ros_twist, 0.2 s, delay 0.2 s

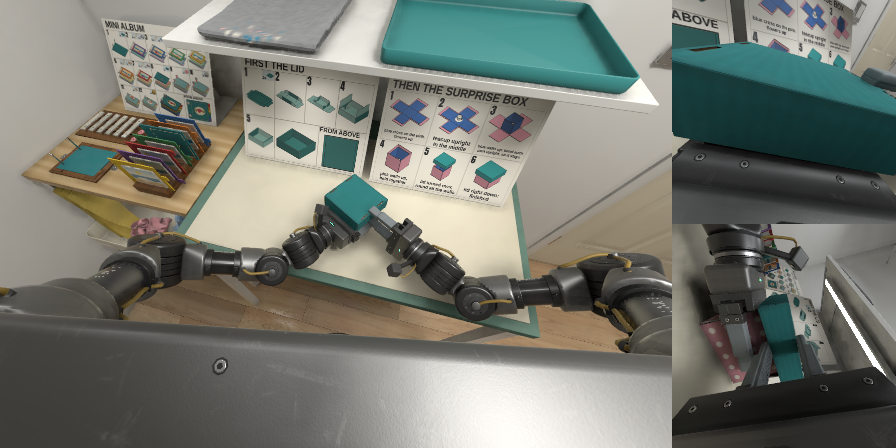R 468 -71 105, 68 73 1, -1 -1 100, 35. L 523 -34 47, 72 -67 -17, -68 -73 0, 100. Base. Head 3 59. Camera 118 4 635, 52 3 -85, 6 -100 0

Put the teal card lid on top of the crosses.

right_twist: {linear: {x: -0.014, y: 0.004, z: -0.001}, angular: {x: 0.00, y: 0.00, z: 0.00}}
right_gripper: {position: 0.026}
left_twist: {linear: {x: -0.004, y: 0.004, z: -0.001}, angular: {x: 0.00, y: 0.00, z: 0.00}}
left_gripper: {position: 0.110}
cmd_vel: {linear: {x: 0.000, y: 0.000}, angular: {z: 0.00}}
head: {pan: 0.00, tilt: 0.00}
